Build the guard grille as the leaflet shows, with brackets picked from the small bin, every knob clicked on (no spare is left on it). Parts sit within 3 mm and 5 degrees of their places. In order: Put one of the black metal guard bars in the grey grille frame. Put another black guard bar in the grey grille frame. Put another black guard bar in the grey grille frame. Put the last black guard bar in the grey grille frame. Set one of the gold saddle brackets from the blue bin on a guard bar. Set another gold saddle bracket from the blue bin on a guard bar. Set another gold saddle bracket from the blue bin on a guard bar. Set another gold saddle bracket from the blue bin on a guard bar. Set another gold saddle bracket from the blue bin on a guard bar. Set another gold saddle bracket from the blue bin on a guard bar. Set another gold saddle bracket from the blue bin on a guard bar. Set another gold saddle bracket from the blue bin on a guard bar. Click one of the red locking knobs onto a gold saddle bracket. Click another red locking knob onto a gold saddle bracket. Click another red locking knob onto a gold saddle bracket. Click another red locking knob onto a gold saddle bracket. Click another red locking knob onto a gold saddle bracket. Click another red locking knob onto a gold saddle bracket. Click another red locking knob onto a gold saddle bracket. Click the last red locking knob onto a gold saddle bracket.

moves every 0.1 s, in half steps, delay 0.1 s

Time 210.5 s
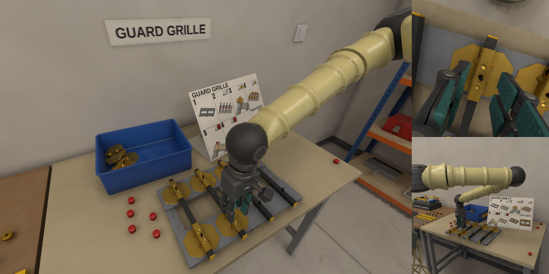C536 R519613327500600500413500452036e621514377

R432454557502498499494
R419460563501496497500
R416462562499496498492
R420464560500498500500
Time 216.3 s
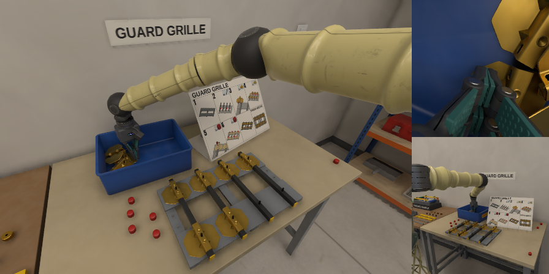C536 R424633401500600500421500438000e529525371

R502508499
hold
R503508501
R506508501
R509510503
R513510506
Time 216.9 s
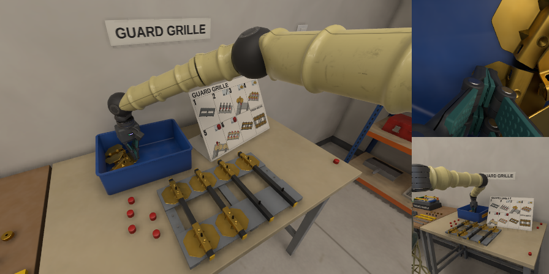C536 R425633401500600500421500438000e530525371

R514508507
R517508508
R518510510
R521510510
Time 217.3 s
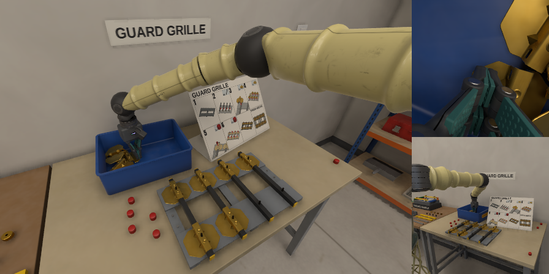C536 R427633403500600500421499438000e532525372

R522510512
R523510513
R523510513
R524510511
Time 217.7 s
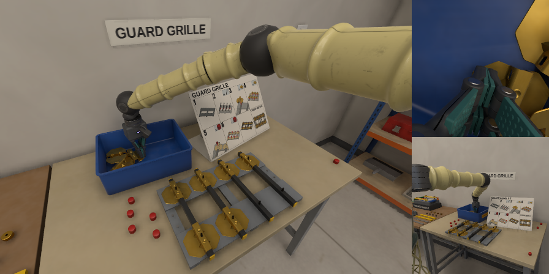C536 R432633406500600500421499438000e536524373

R524510511
R522510512
R521510510
R519510511
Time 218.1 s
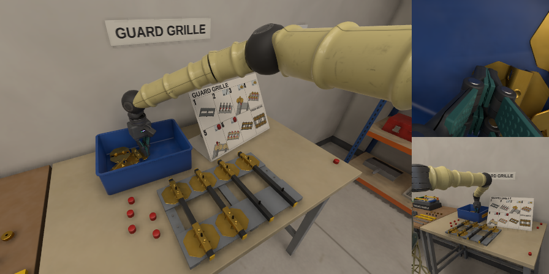C536 R436633407500600500421499438000e539524375

R518510510
R517510508
R513510506
R511510505
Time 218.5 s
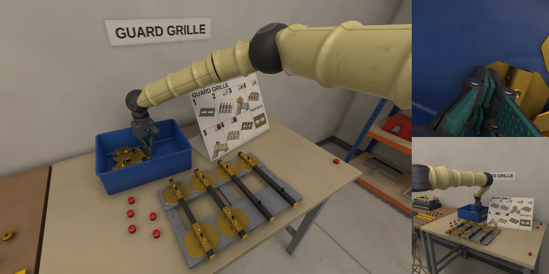C536 R438633409500600500421499438000e541524375

hold
hold
hold
R503500501
R504500502502500499508
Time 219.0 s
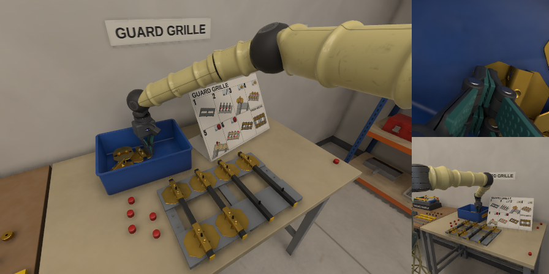C536 R439633409500600500421500438000e542523376

R503492501
R502480499500500500504
R498470497
R494466494500500500510
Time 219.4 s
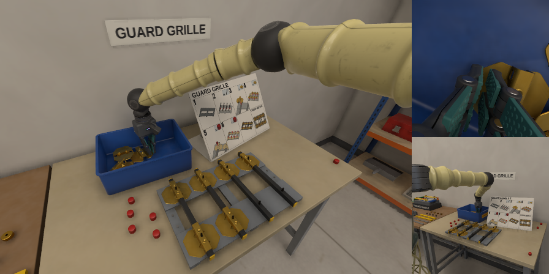C536 R439629409500600500421500438010e543521376

R484472487
R475480476500500500508
R472490473
R477498477
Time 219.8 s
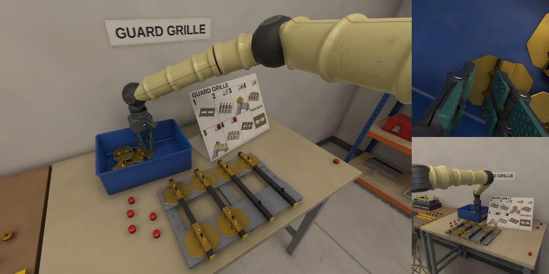C536 R434625405500600500421500438027e541519376

R486504485
R493508493
R498508497
R499506498
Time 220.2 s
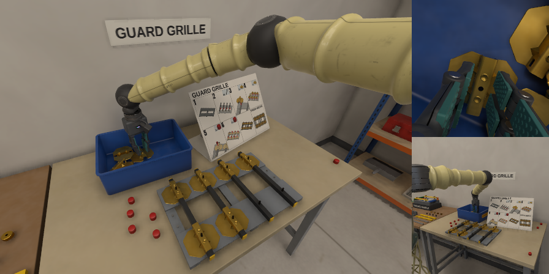C536 R432627403500600500421500438027e539520375

R500502500
hold
R502500499
hold
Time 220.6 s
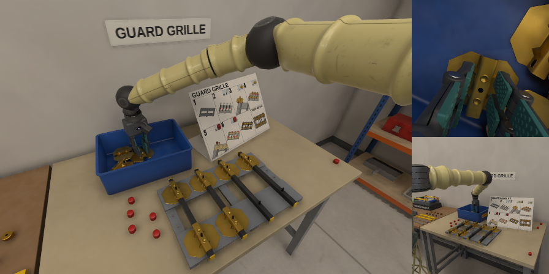C536 R432627403500600500421500438027e538520375

hold
R499498498
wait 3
R501500497
R501500497500498500500
R501500497
R499502496
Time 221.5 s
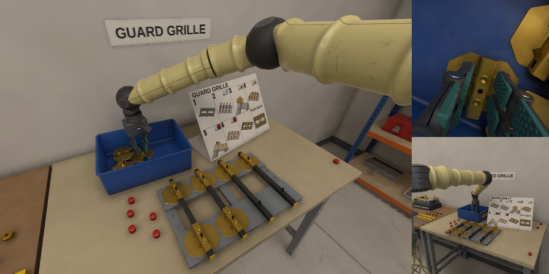C536 R432628403500600500422500437027e538521375

R499504496
R499506496
R501506497
R501506497
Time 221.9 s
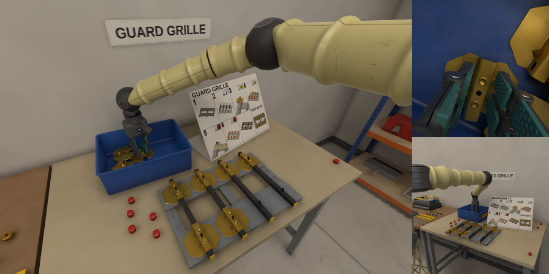C536 R432629403500600500422500437027e538521375

R500506500
R499504498
hold
hold
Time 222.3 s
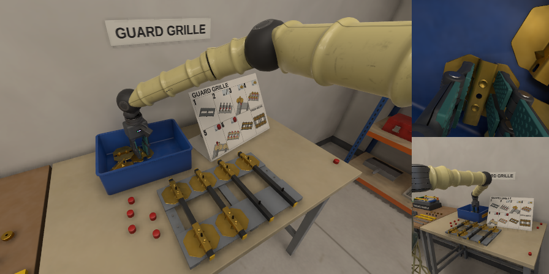C536 R432630403500600500422500437027e538522374

hold
R500498500500500500473
hold
hold
hold
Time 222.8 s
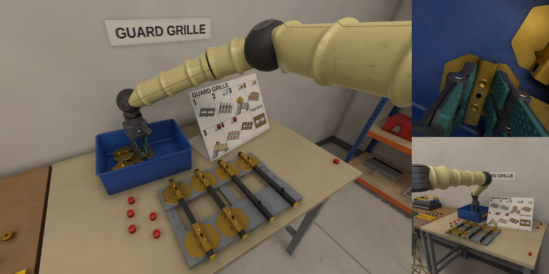C536 R432630403500600500422500437020e538522374

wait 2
R503500498
R507500500
R509498503
R512498507
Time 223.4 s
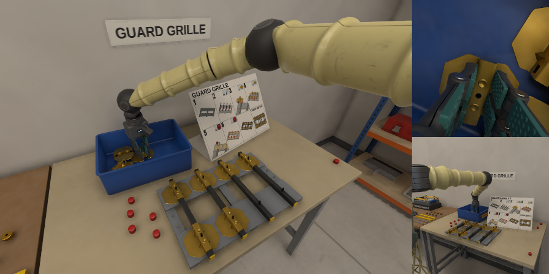C536 R433630403500600500422500437020e539522375

R515498509
R520496508
R523496509
R523494509
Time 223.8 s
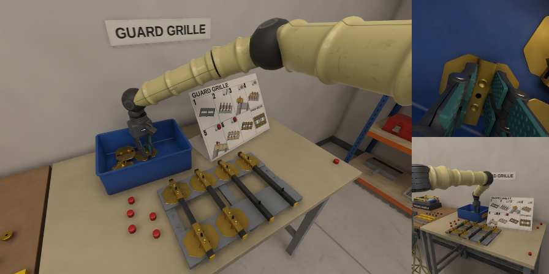C536 R437630405500600500422500437020e542521376

R520482508
R514466507
R508456504
R506456501
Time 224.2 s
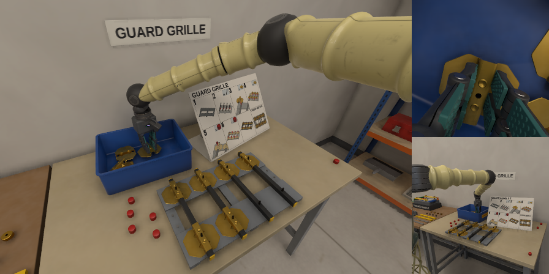C536 R441623407500600500422500437020e547518378

R504462499
R503470498
R503482498
R500488500
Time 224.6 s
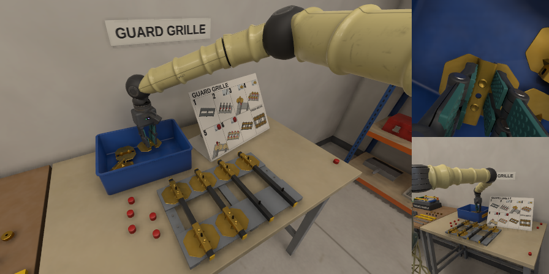C536 R442618407500600500422500438020e549515378

hold
R499496498
hold
hold
R502490499
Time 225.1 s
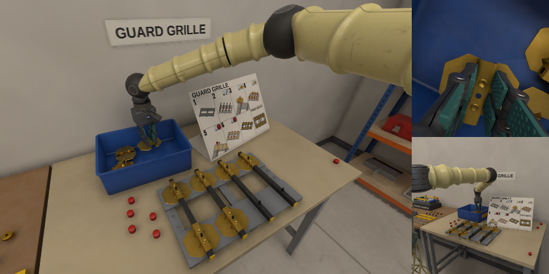C536 R441618407500600500422500437020e549515378

R502480499
R502466499
R502454499
R502440499500502500500e515484505
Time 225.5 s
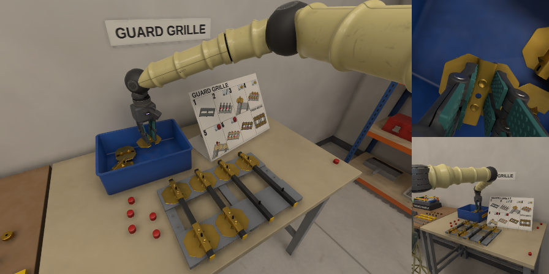C536 R442611407500600500422500437020e551512379

R500430500
R501434497499502498500
R497444495
R498464497
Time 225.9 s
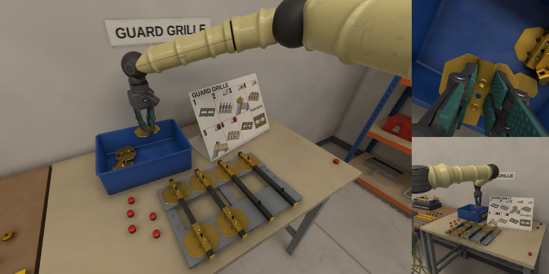C536 R442598407500600500421500439020e554507380

R499478498
R502490499
hold
hold
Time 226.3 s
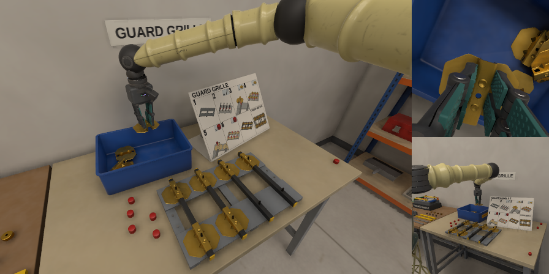C536 R442595407500600500421500439020e554506380

hold
hold
R507498493e506488501
R516498487
R527498480501502502500
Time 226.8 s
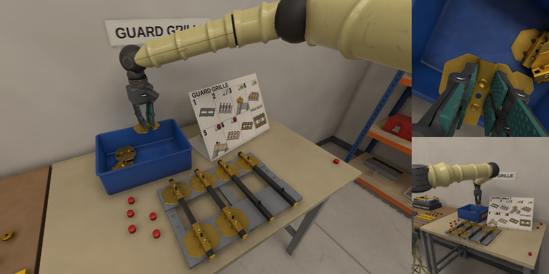C536 R443595406500600500421500439020e556504380

R541502471
R554498462500502500500
R563496454499504498500
R569498448
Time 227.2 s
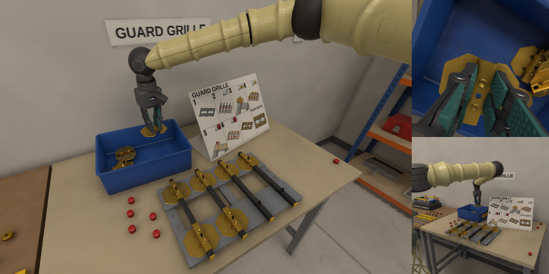C536 R454596399500600500420500440020e568504382

R569500445499502498500
R571502448499504498500
R572500450
R571498448497504499500
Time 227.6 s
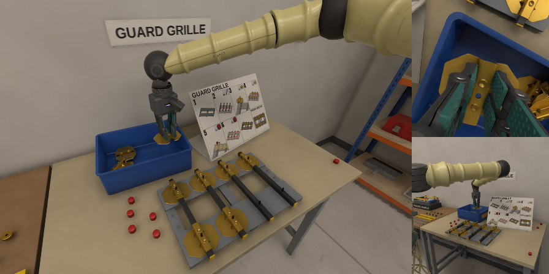C536 R471596386500600501418500442020e585504383

R571498448
R575500446499502498500
R577504447500504500500
R579504448
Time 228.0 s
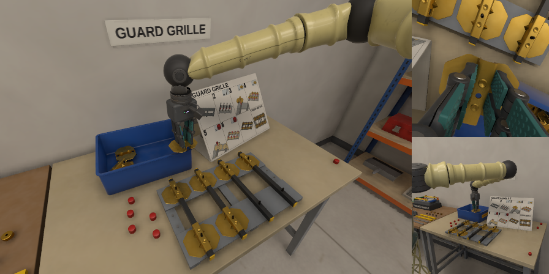C536 R485597376499600501417500444020e601506381

R577502449499502498500
R574500449499504498500
R571498448
R571500448499502498500
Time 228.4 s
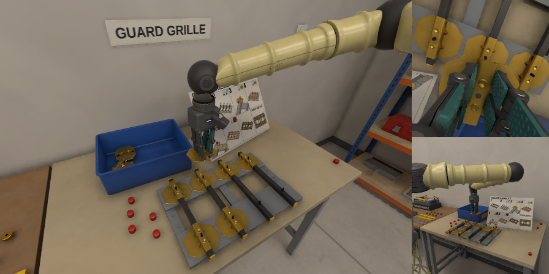C536 R502597366499600500416500446020e618510378

R572502446499504498500
R573504447
R575504451499502498500e572512472
R576504452499504498500
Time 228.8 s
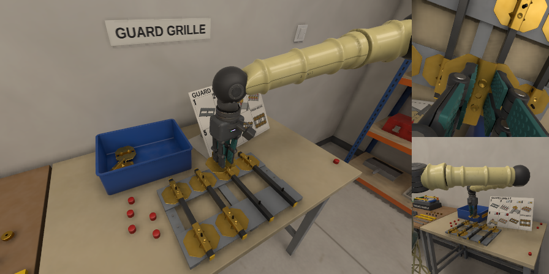C536 R520598353500600500414500448020e634514372

R576506452
R571516451500502500500
R566530452500502500500e557506467
R561542455499502498500
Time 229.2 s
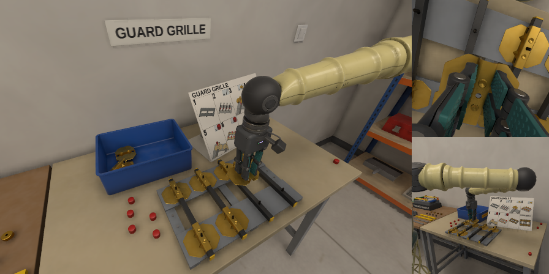C536 R535603343500600500413500450020e649516364

R557548460499502498500
R544548469
R532548476500502500500
R516544485
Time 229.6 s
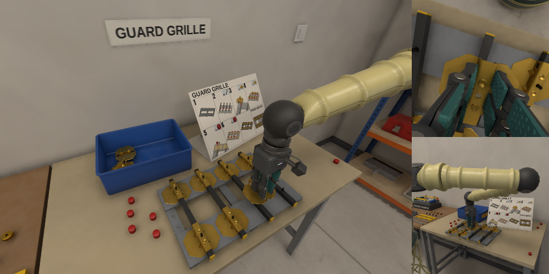C536 R544613337500600500413500451020e655516360

R504540492
R501528497
R502516499
R503506498
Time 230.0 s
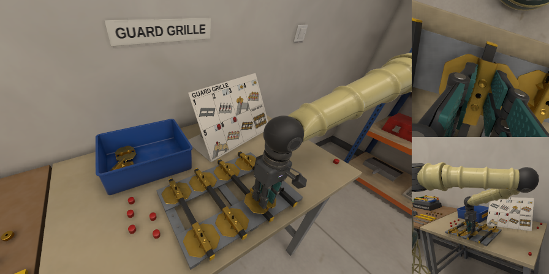C536 R544620337500600500413500451020e653516362

R501504497
R499504498
R499506498
R499506498
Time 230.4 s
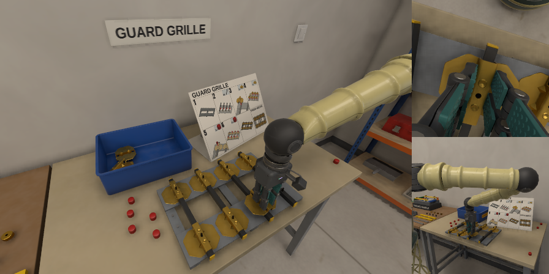C536 R545621336500600500413500451020e652516362

R499504498
R499502498
R499502498
hold
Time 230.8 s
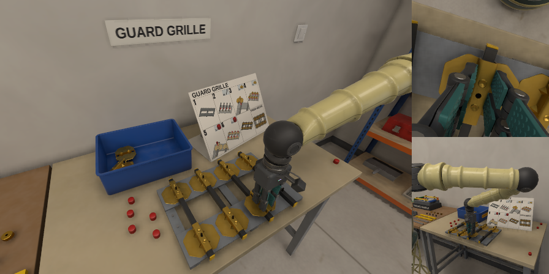C536 R544622336500600500413500451020e651516363

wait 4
R499500498
hold
R498500497
R498502497
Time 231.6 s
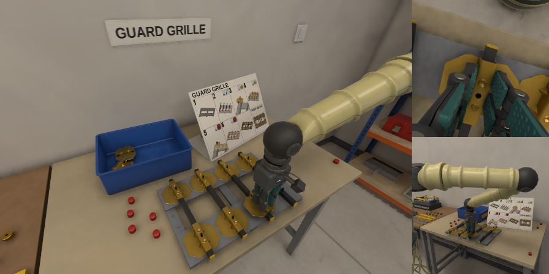C536 R544623336500600500413500451020e650516363

R499504498
R500506500
R500508500
R500498500
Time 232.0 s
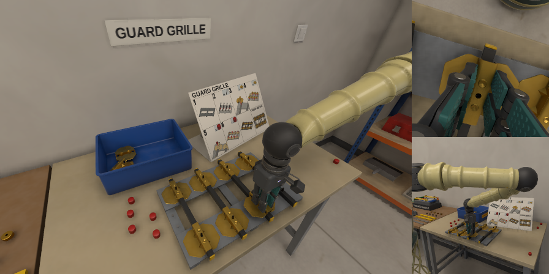C536 R544623336500600500413500451020e650516364

hold
hold
hold
hold
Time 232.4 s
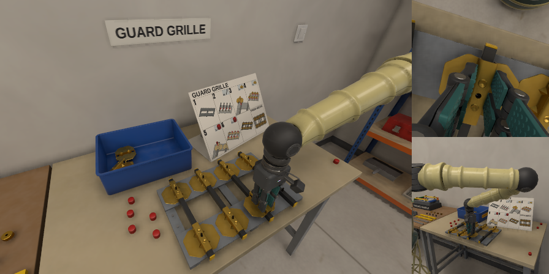C536 R544623336500600500413500451020e650516363

hold
hold
R500500500
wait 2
R502502499
hold
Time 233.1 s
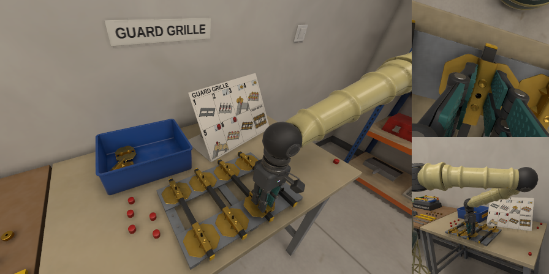C536 R544623336500600500413500451020e650516363

R502500499
hold
R500498500
R500500500
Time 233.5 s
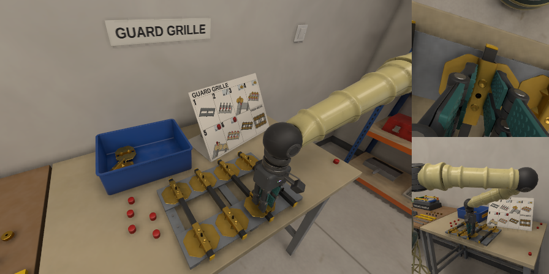C536 R544623336500600500413500451020e651516363

hold
hold
R499502498
hold
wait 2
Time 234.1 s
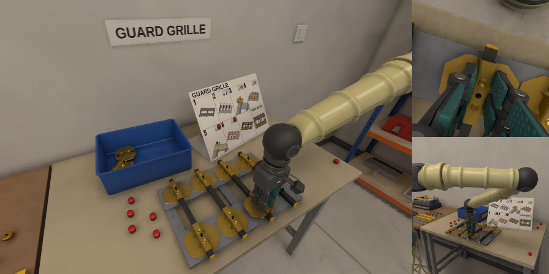C536 R544624336500600500413500451020e650516363

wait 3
R500502500
R500506500
R499508498
R499508498
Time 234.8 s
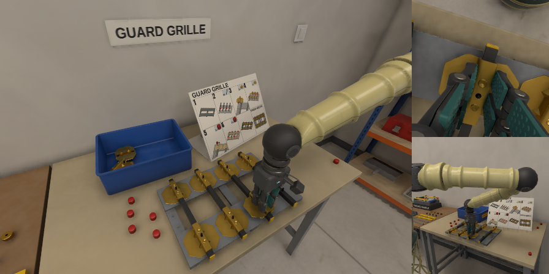C536 R544625336500600500413500451020e649516364

R499508498
R501506497
R501506497
R501506497
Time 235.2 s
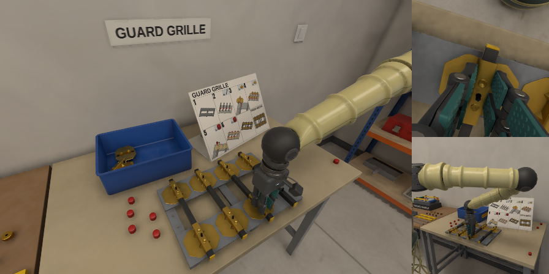C536 R544626336500600500413500451020e648516365

R501504497
R501502497
R501502497
hold
hold
